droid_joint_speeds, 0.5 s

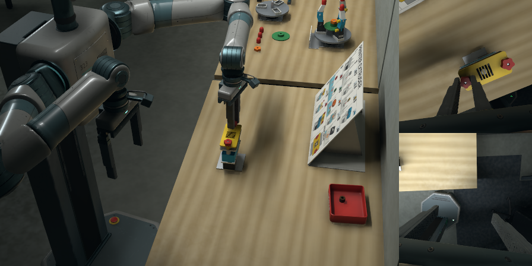R joints 114 63 -83 131 -63 103 -108, 396 -300 364, 0 0 -100, 0 -100 0, 128. L joints 86 44 -91 120 86 -89 71, 506 203 138, 0 0 -100, -10 -100 0, 25. Torso joints 766. Base. Camera 1057 -1227 1333, -34 70 -63, 92 40 -5

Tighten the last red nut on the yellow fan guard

[0.02, -0.01, 0.01, -0.02, 0.02, 0.02, 0.00, 0.00, 0.06, 0.00, -0.05, 0.01, 0.03, 0.03, -2.04, 0.89, -0.010, 0.000, 0.000, 0.000]
